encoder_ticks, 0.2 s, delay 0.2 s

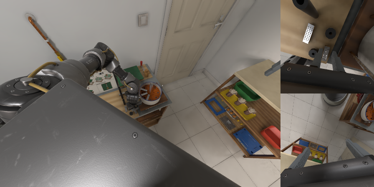R joints 131 25 -130 84 -74 38 142, 577 -290 537, 0 0 -100, 0 100 0, 110. L joints 66 31 -124 104 -47 -31 37, 351 242 39, 0 0 -100, 87 -50 0, 28. Torso joints 914. Base. Head 32 59. Camera 107 36 814, 43 27 -86, 53 -85 0
3536,2329,572,3004,1201,2484,3658,110,2796,2405,634,3233,1510,1699,2474,28,914,0,0,2048,2413,2722

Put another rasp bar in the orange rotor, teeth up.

3536,2329,572,3004,1201,2483,3658,110,2782,2399,629,3207,1529,1701,2456,8,914,0,0,2048,2412,2721
